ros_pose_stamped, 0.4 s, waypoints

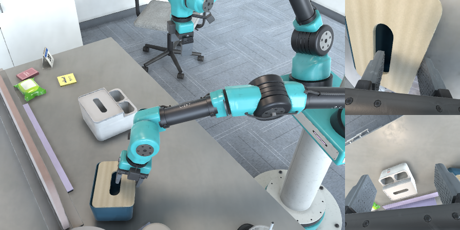R 612 -200 1109, 0 0 -100, 0 100 0, 94. L 908 120 862, 31 -11 -95, -90 30 -32, 55. Camera 1012 817 1777, -25 -69 -68, -94 34 0
right_pose: {position: {x: 0.6123, y: -0.1999, z: 1.1094}, orientation: {x: 0.000, y: 1.000, z: 0.000, w: 0.000}}
right_gripper: {position: 0.0940}
left_pose: {position: {x: 0.9081, y: 0.1203, z: 0.8623}, orientation: {x: -0.575, y: 0.802, z: -0.134, w: 0.095}}
left_gripper: {position: 0.0549}

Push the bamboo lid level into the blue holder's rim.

left_pose: {position: {x: 0.9114, y: 0.1192, z: 0.8620}, orientation: {x: -0.573, y: 0.800, z: -0.145, w: 0.102}}
